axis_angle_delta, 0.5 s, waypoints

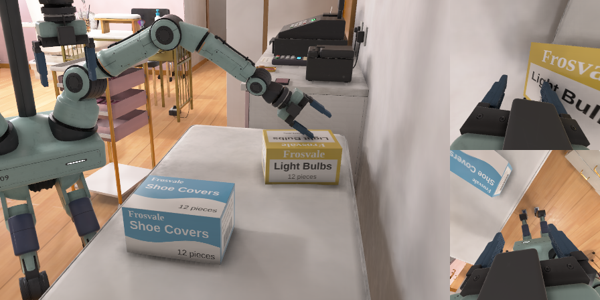R 293 50 372, 0 0 -100, 0 -100 0, 94. L 410 729 164, 52 64 -57, -35 -44 -82, 72. Camera 1262 -156 583, -78 50 -39, 54 84 -1

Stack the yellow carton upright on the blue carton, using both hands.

right position: 0.0 0.0 0.0
left position: -4.2 -5.7 -0.7; rotation: -0.55 0.48 0.69 1.6; gripper: 7.4
